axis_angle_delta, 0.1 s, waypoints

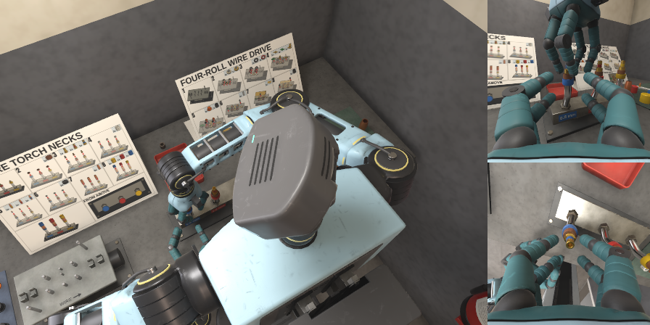R 337 120 149, 1 1 -100, 37 -93 0, 29, tips 19 -22 131, 19 23 131, -19 21 131, -19 -21 131. L 290 151 120, 90 -38 22, -39 -92 0, 42, tips 19 29 131, 19 -30 132, -19 -29 131, -19 29 131. Base. Camera -88 165 1079, 45 -23 -86, -49 -87 -2

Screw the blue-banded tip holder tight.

right position: 0.1 0.1 -0.7; rotation: -0.15 0.14 -0.98 0.4; gripper: 2.7; thumb: 0.0 0.0 0.0; index: 0.0 -0.1 0.0; middle: 0.0 0.0 0.0; ring: 0.0 0.0 0.0
left position: 0.0 0.0 0.0; gripper: 4.2; thumb: 0.0 0.0 0.0; index: 0.0 0.0 0.0; middle: 0.0 0.0 0.0; ring: 0.0 0.0 0.0
base: 0.0 0.0 0.0
